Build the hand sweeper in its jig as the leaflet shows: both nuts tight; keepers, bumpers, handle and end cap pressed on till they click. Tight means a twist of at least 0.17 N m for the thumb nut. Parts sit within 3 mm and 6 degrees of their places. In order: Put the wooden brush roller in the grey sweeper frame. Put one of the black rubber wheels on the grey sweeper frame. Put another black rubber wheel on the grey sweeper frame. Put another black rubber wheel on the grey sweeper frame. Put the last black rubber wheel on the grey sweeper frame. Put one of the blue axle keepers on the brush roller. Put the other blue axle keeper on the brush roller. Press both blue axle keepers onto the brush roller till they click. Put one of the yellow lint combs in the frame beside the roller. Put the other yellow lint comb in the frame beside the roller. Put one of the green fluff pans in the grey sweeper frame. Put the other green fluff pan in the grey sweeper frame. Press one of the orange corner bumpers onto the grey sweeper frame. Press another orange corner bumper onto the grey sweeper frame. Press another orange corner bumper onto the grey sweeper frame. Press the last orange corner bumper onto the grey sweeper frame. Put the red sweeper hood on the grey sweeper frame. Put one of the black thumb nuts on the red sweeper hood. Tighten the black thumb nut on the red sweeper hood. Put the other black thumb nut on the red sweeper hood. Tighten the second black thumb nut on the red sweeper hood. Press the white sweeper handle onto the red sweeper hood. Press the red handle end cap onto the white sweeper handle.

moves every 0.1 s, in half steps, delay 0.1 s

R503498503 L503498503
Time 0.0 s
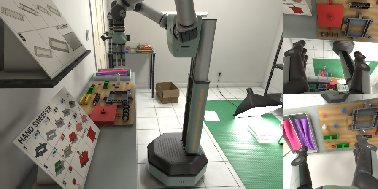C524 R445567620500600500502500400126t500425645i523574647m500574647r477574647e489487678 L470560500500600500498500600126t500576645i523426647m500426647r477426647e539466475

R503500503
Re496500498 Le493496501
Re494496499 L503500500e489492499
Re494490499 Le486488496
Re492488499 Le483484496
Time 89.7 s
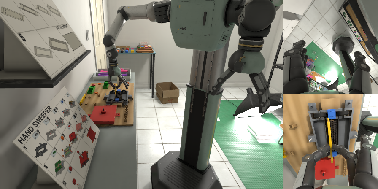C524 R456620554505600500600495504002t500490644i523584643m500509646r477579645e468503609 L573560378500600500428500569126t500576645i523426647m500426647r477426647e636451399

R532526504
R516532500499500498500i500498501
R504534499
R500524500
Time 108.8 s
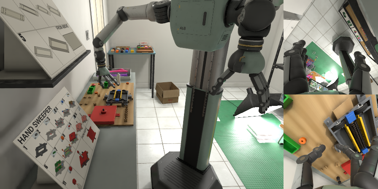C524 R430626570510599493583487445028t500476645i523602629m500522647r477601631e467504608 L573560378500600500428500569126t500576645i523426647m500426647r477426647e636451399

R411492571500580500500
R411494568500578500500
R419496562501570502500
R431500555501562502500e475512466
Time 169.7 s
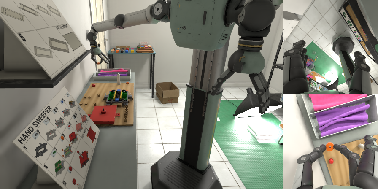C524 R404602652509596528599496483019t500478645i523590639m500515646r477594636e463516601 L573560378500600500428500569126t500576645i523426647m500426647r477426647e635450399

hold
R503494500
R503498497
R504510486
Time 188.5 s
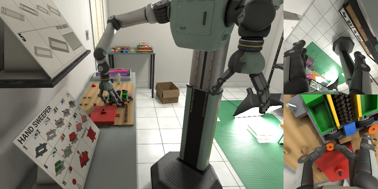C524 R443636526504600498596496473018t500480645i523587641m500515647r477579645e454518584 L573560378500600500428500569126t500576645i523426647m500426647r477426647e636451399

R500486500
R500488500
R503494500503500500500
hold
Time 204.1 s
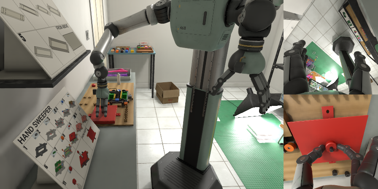C524 R442636498500600493504493400029t500477645i523603629m500524647r477603629e451528566 L573560378500600500428500569126t500576645i523426647m500426647r477426647e636451399

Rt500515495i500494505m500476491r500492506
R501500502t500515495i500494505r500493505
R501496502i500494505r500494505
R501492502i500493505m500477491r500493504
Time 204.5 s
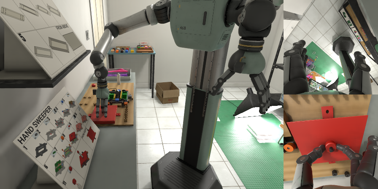C524 R442636498500600493504493400026t500478644i523596635m500522646r477594636e451528566 L573560378500600500428500569126t500576645i523426647m500426647r477426647e636450399

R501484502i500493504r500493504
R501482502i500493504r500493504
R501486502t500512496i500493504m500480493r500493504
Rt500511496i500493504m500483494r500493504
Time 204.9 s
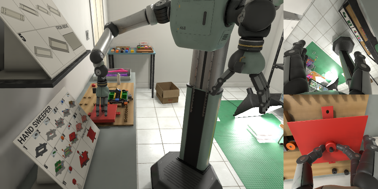C524 R442634498500600493504493400026t500478644i523587640m500521646r477587640e451527567 L573560378500600500428500569126t500576645i523426647m500426647r477426647e636450399

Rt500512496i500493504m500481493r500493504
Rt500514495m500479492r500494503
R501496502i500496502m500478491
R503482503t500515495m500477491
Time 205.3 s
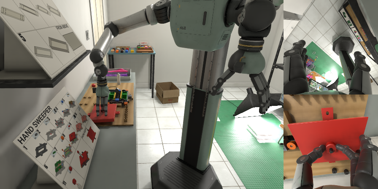C524 R442634498500600493504493400025t500478644i523580644m500521646r477579645e451526567 L573560378500600500428500569126t500576645i523426647m500426647r477426647e636450399

R502468506
R503466510
R507470521
R513472544
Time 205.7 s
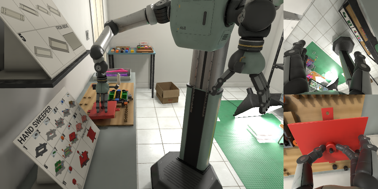C524 R442628499500600493504493400025t500478644i523579645m500521646r477578645e451524570 L573560378500600500428500569126t500576645i523426647m500426647r477426647e636450399

R520472572
R528472596
R533468613
R535468614
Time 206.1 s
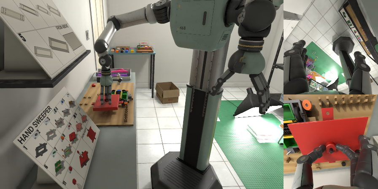C524 R447622516500600493504493400025t500478644i523579645m500521646r477578645e454518584 L573560378500600500428500569126t500576645i523426647m500426647r477426647e636451399

R535468611
R535468611
R532470611
R525482593
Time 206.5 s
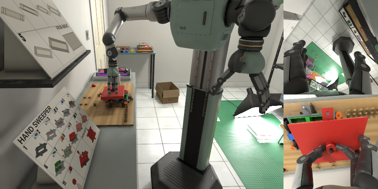C524 R454616541500600493504493400025t500478644i523579645m500521646r477578645e464505604 L573560378500600500428500569126t500576645i523426647m500426647r477426647e636451399

R519496567
R512512542
R504526523
R503532510
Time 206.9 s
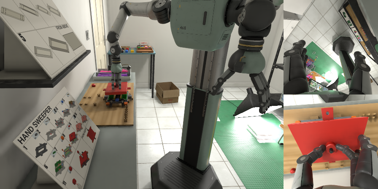C524 R457616553500600493504493400025t500478644i523579645m500521646r477578645e472496613 L573560378500600500428500569126t500576645i523426647m500426647r477426647e636451399

R503528503
R503516503
R504504502
hold
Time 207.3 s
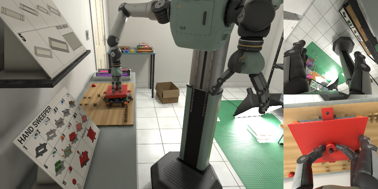C524 R457622554500600493504493400025t500478644i523579645m500521646r477578645e470498612 L572560378500600500428500569126t500576645i523426647m500426647r477426647e636451399

hold
R503498500
hold
hold
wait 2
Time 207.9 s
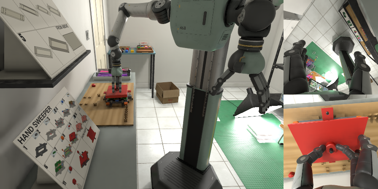C524 R457622554500600493504493400025t500478644i523579645m500521646r477578645e470498612 L573560378500600500428500569126t500576645i523426647m500426647r477426647e636451399

hold
R506500501502500506500
R510504500503502510500
R510504500
R506502501501500504500
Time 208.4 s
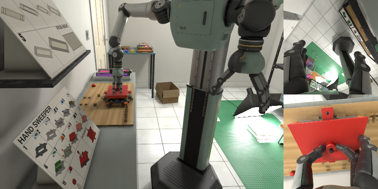C524 R458623554496600494503495400025t500478644i523579645m500521646r477578645e470498612 L573560378500600500428500569126t500576645i523426647m500426647r477426647e636451399

R501502502
hold
hold
hold
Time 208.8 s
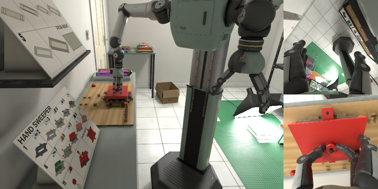C524 R458623554495600495504495400025t500478644i523579645m500521646r477578645e470499611 L573560378500600500428500569126t500576645i523426647m500426647r477426647e636451399

R503500500499500498500
R503504500
R503504500
R501504502
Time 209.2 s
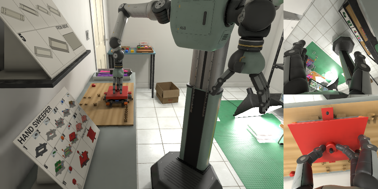C524 R458624554496600494504494400025t500478644i523579645m500521646r477578645e470499611 L573560378500600500428500569126t500576645i523426647m500426647r477426647e636451399

hold
hold
hold
R501500502497500503500
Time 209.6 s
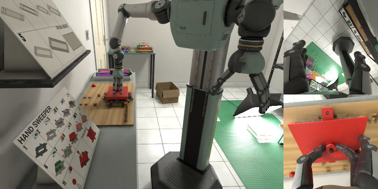C524 R458625554496600494504494400025t500478644i523579645m500521646r477578645e470499611 L573560378500600500428500569126t500576645i523426647m500426647r477426647e636451399

R501502504494500502500
R502504506
R503506503497500500500
R503506497
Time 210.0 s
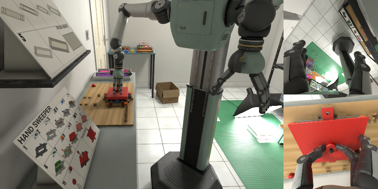C524 R458626555495600492504492400025t500478644i523579645m500521646r477578645e470498612 L573560378500600500428500569126t500576645i523426647m500426647r477426647e636451399

R503502495
R503502495501500502500
R502504496503500500500
R503506497504500499500
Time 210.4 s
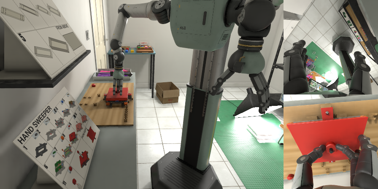C524 R458627554495600492504492400025t500478644i523579645m500521646r477578645e470499611 L573560378500600500428500569126t500576645i523426647m500426647r477426647e636451399

R502506499
R501504502501500502500
R501502502
hold
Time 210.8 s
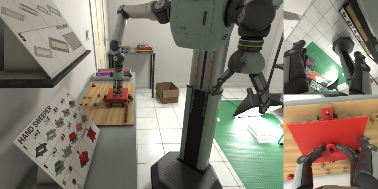C524 R458629554495600494503494400025t500478644i523579645m500521646r477578645e468501610 L573560378500600500428500569126t500576645i523426647m500426647r477426647e636451399

hold
R501500502t500508498m500488497
Rt500499500m500499500
Rm500501500
R503500500t500499500
Rt500499500m500501500
hold
Rt500496500m500504500
Rt500495500
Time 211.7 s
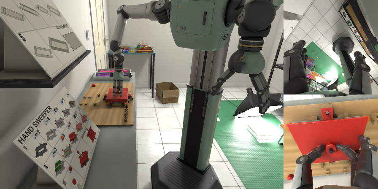C524 R458629554495600494504494400030t500476645i523579645m500523646r477578645e468501610 L573560378500600500428500569126t500576645i523426647m500426647r477426647e636451399

R501498502t500496500
Ri500512494r500512494
Ri500514492r500514492
R501496502i500517489m500501500r500515491
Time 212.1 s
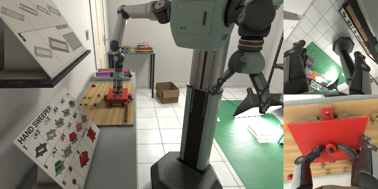C524 R458629554495600494504494400037t500472645i523585642m500526646r477583643e468501610 L573560378500600500428500569126t500576645i523426647m500426647r477426647e636451399

R501486502i500510492r500512492
R503468500i500509493r500511491
R500458497500498500500t500499500r500508493
R495456491500496500500i500505496
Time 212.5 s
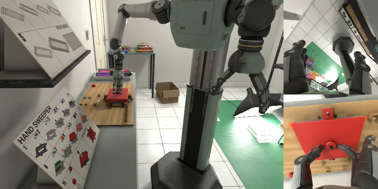C524 R458624554495600494504494400038t500472645i523595636m500527646r477599633e469500611 L573560378500600500428500569126t500576645i523426647m500426647r477426647e636451399

R481468477500492500500i500504497r500504496
R459484454500482500500i500504497r500504496
R437500430498474501500
R424510418497468503500i500504496
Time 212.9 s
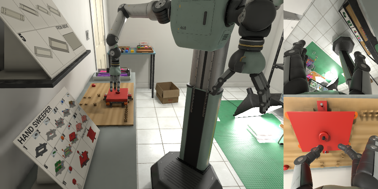C524 R451619547495600493514494401039t500471645i523599633m500527646r477597634e469500610 L573560378500600500428500569126t500576645i523426647m500426647r477426647e636451399

R419512414498466504500e452550436
R416512411498466504500i500504496e451548422
R413512408498466504500r500504496e453544415
R415514410497466503500i500504496
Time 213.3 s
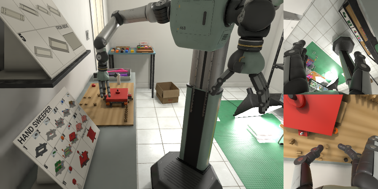C524 R433622528496599490538492408039t500471645i523599632m500527646r477597634e459510597 L573560378500600500428500569126t500576645i523426647m500426647r477426647e636450399

R413512408497466503500
R416510411498466504500
R420510413498466504500r500504497
R422510419498468504500
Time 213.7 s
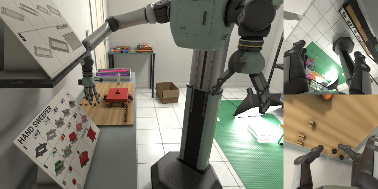C524 R415625508497599487561491421039t500471645i523599633m500527646r477597634e451519576 L573560378500600500428500569126t500576645i523426647m500426647r477426647e636450399

R439514436498474504500
R460524458498482504500r500504496
R479532481500492503500r500504497
R492534496i500504496
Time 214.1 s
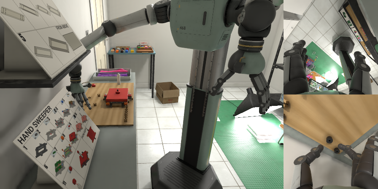C524 R403630495499599486573491433039t500471645i523599633m500527646r477600632e449524556 L573560378500600500428500569126t500576645i523426647m500426647r477426647e636450399

R498526501498500501500
hold
R501500502
Ri500504496
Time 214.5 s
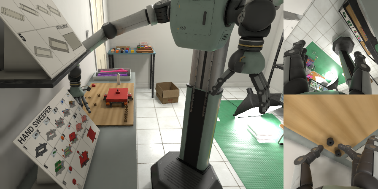C524 R402635495498599485574491433039t500471645i523598633m500527646r477603629e449527551 L573560378500600500428500569126t500576645i523426647m500426647r477426647e636450399

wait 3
Ri500504496
hold
hold
R502512499t500503500m500497500
R502526496t500504500m500495500
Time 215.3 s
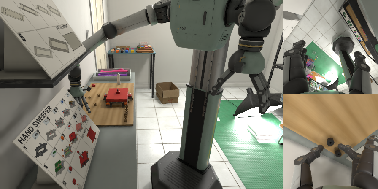C524 R402635495498599485574491433039t500471645i523598633m500527646r477603629e449527552 L573560378500600500428500569126t500576645i523426647m500426647r477426647e636450399

R505528496t500504500
R503518497t500504500m500495500
R503508500t500504500m500495500
Rt500504500m500495500
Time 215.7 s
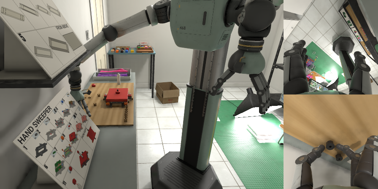C524 R402640493498599485574491433029t500475645i523598633m500522646r477603629e450530548 L573560378500600500428500569126t500576645i523426647m500426647r477426647e636450399

R503498503t500504500m500495500
Rt500504500m500495500
Rt500504500m500495500
Rt500502500m500496499r500499501
Rt500505498i500502498m500490496r500495504
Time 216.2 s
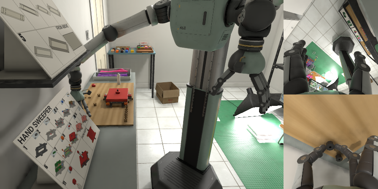C524 R402641494498599485574491433021t500479645i523598633m500517647r477603629e451530548 L573560378500600500428500569126t500576645i523426647m500426647r477426647e636450399

R501496502t500509496i500498501m500484493r500494505
R504480502t500510496i500496503r500494505
R509464505t500511496i500495503m500484494r500494505e490472519
R520458515500504500500i500497502m500485494r500494505e491470539
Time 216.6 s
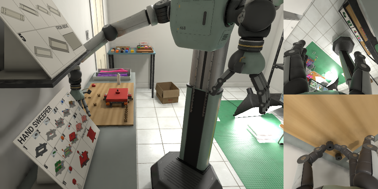C524 R403638494498599485574491433019t500479644i523592638m500516646r477597634e450529549 L573560378500600500428500569126t500576645i523426647m500426647r477426647e636450399

R534460529500510500500i500499501r500493505
R561470551500518500500r500493504
R585478568500524500500
R598480577502528499500i500501499r500494504
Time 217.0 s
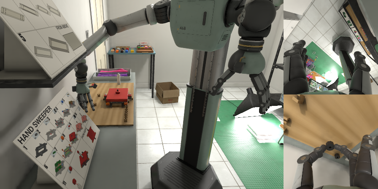C524 R412631502496599486567492426019t500479644i523589640m500516646r477589640e449523564 L573560378500600500428500569126t500576645i523426647m500426647r477426647e636451399

R599478576502528499500r500493504
R602478576500528500500
R604480575500528500500r500497502
R601482575502528499500i500503498r500497501
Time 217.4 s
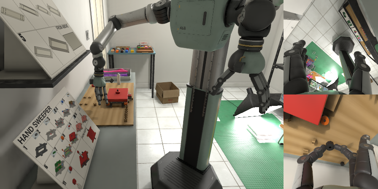C524 R433627519493599488549493413019t500479644i523585642m500516646r477582644e455517587 L573560378500600500428500569126t500576645i523426647m500426647r477426647e636451399

R599484579502528499500
R600482580500528500500r500499500
R600480580500528500500r500498501
R602480579502530499500
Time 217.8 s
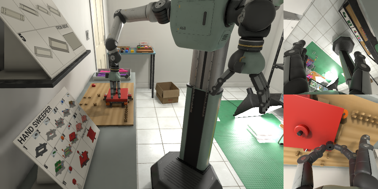C524 R455623536490599490530494405019t500479644i523586642m500516646r477580644e463508602 L573560378500600500428500569126t500576645i523426647m500426647r477426647e636451399

R597484573502528499500
R588488565500524500500
R572494552500520500500e527470527
R548508536502514499500e514494514
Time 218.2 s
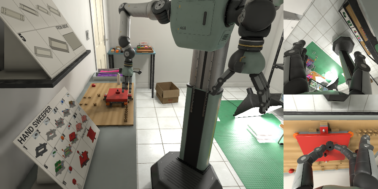C524 R474620551488599493510494401019t500479644i523586642m500516646r477578645e471498612 L573560378500600500428500569126t500576645i523426647m500426647r477426647e636451399

R524522519500508500500e498508501
R510532510
R504532505
R503518500
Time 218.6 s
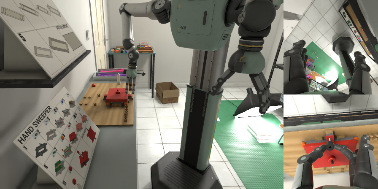C524 R479625555488599494505494400019t500479644i523586642m500516646r477578645e472498613 L573560378500600500428500569126t500576645i523426647m500426647r477426647e635450399

R501504502
hold
hold
hold
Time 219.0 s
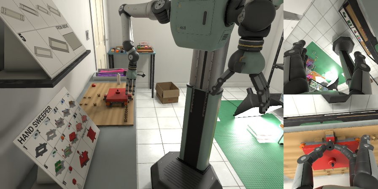C524 R479627555488599494505494400019t500479644i523586642m500516646r477578645e471500612 L573560378500600500428500569126t500576645i523426647m500426647r477426647e635450399

hold
hold
hold
R502500499
R499502496
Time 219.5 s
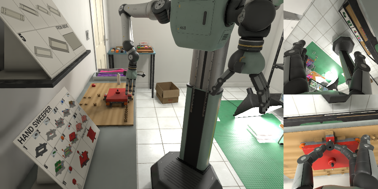C524 R478627555488599494505494400019t500479644i523586642m500516646r477578645e471500612 L573560378500600500428500569126t500576645i523426647m500426647r477426647e635450399

R497504497
hold
R503502500
R504500502
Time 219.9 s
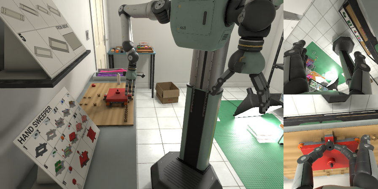C524 R478627554488599494505494400019t500479644i523586642m500516646r477578645e470501612 L573560378500600500428500569126t500576645i523426647m500426647r477426647e635450399

hold
hold
hold
R500500500
R498502501
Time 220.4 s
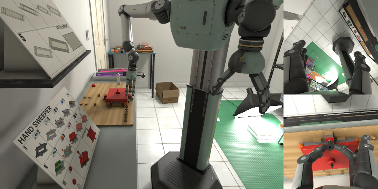C524 R478627554488599494505494400019t500479644i523586642m500516646r477578645e470501611 L573560378500600500428500569126t500576645i523426647m500426647r477426647e635450399

R498504501
R501506502
R503506500
R503504500
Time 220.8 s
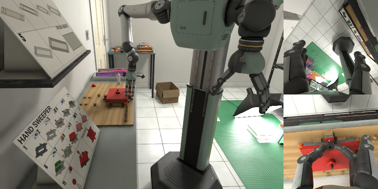C524 R478629554488599494505494400019t500479644i523586642m500516646r477578645e470501611 L573560378500600500428500569126t500576645i523426647m500426647r477426647e635450399

R501502502
hold
hold
hold
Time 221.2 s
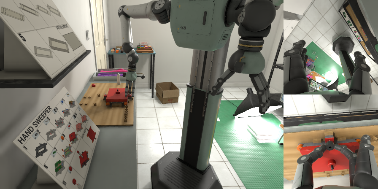C524 R478629554488599494505494400019t500480644i523586642m500516646r477578645e469502611 L573560378500600500428500569126t500576645i523426647m500426647r477426647e635450399

R503502500
R503506500
R502506499
R502504499
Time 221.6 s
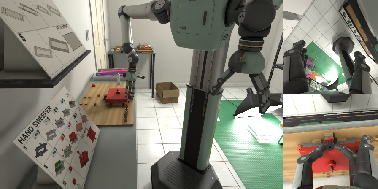C524 R478630554488599494505494400019t500479644i523586642m500516646r477578645e469502610 L573560378500600500428500569126t500576645i523426647m500426647r477426647e635450399

hold
R502500499
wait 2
Rt500508498i500502499m500489497
Rt500503499i500501500m500496499
R502498499t500499500m500501500
hold
Rm500501500
